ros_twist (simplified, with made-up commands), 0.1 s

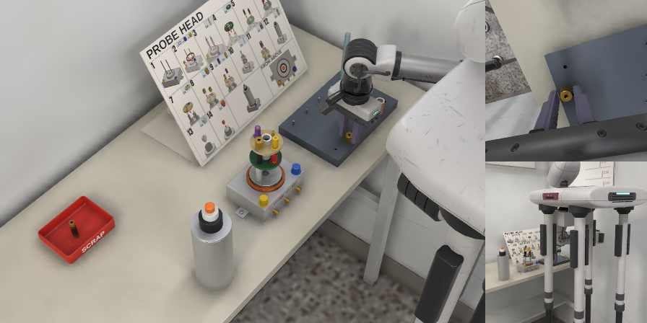R 554 -181 50, 0 0 -100, 100 5 0, 24. Base. Camera -97 766 1258, 48 -45 -76, -70 -72 -1

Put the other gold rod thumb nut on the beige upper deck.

twist: {linear: {x: 0.000, y: 0.000, z: 0.000}, angular: {x: 0.00, y: 0.00, z: 0.00}}
gripper: {position: 0.011}
cmd_vel: {linear: {x: 0.000, y: 0.000}, angular: {z: 0.00}}
